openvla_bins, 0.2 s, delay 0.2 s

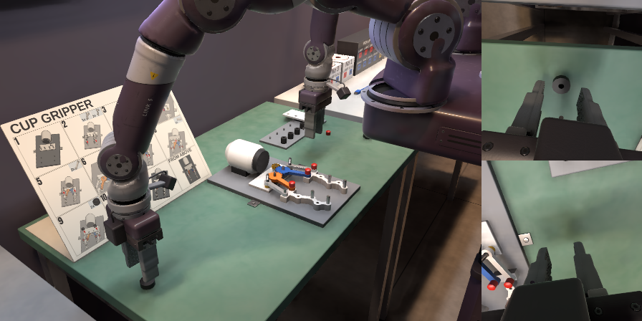R 204 -82 1178, 2 89 46, 61 -37 70, 32. L -177 188 755, 3 88 47, -70 -32 64, 44. Base. Camera 571, -2 -88 -47

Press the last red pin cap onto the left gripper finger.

142 113 160 128 128 128 86 128 128 128 128 128 128 121 128 128 128
